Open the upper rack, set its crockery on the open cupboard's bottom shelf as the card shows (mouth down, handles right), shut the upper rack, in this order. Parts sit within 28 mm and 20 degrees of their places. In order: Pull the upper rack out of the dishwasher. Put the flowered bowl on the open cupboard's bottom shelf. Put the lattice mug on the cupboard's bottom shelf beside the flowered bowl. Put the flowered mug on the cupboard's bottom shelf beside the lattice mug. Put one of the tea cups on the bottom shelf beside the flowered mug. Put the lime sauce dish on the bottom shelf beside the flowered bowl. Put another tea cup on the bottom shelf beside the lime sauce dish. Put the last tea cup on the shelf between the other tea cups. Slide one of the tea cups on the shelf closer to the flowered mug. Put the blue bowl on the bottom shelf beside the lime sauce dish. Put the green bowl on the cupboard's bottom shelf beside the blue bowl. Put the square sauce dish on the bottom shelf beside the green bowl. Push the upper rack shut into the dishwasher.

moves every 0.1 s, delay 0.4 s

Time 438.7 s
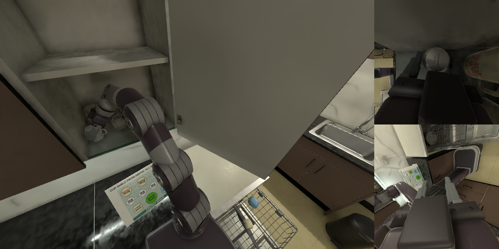C541 R625657184467571562534570438042e602568172 L389604354437575480470500595063e472552316 E560540

hold
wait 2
L501497500
L502495502
L501494506
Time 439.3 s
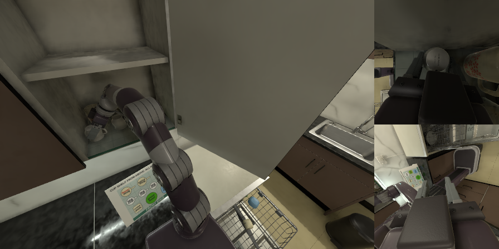C541 R625657184467571562535570438042e602568172 L389604355437575480470500595062e472552316 E560540

L500495509500499500500
L499497513500498500500
L498499515
L498500513500499500500
L499501508
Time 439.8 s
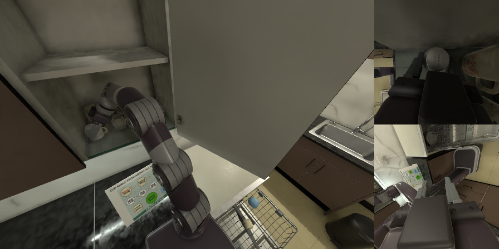C541 R625657184467571562534570438042e602568172 L389602356437576480470500596062e471552317 E560540

L500501504
L500499500
hold
hold
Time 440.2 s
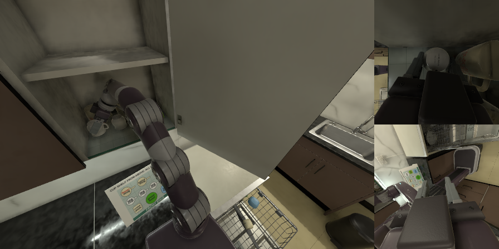C541 R625657184467571562534570438042e602568172 L389601362438576479468500595062e469556322 E560540

hold
L500501500500499501500
L500504500
L501505500
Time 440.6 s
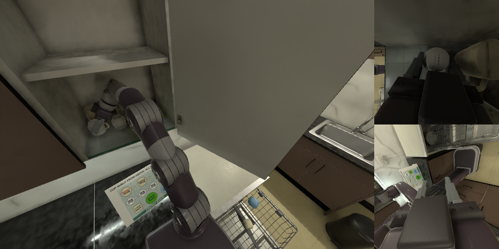C541 R625657184467571562535570438042e602568172 L388602363438576479468500595062e469557323 E560540

L501504500
L501504499
L501499499
hold
